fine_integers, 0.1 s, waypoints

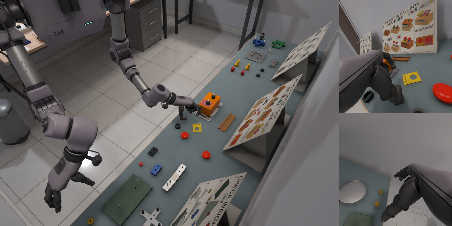R 562 -289 1039, 11 -1 -99, 5 -100 2, 96, tips 15 -12 123, 26 105 124, 5 106 125, -16 106 122, -40 102 103. L 424 339 840, 44 13 -89, -41 -85 -33, 30, tips 16 -16 108, 24 -78 110, 5 -44 74, -11 -40 66, -27 -38 59. Base. Camera 988 -228 1720, -55 41 -73, 62 79 -2
56194,-28884,103866,31214,721,1741,9600,1500,-1204,12306,2592,10542,12444,500,10633,12532,-1610,10617,12174,-3972,10201,10319,42400,33853,83972,-27469,7151,-5874,2985,1551,-1580,10831,2371,-7764,10997,500,-4365,7414,-1129,-3987,6596,-2708,-3775,5902,0,0,0

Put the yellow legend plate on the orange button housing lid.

56207,-28885,103875,31214,719,1742,9600,1499,-1201,12307,2592,10539,12445,500,10631,12533,-1610,10615,12175,-3972,10200,10320,44002,34457,83557,-28738,7389,-3731,2961,1553,-1562,10829,2353,-7777,10998,500,-4370,7383,-1135,-3986,6606,-2693,-3793,5821,-18,31,1
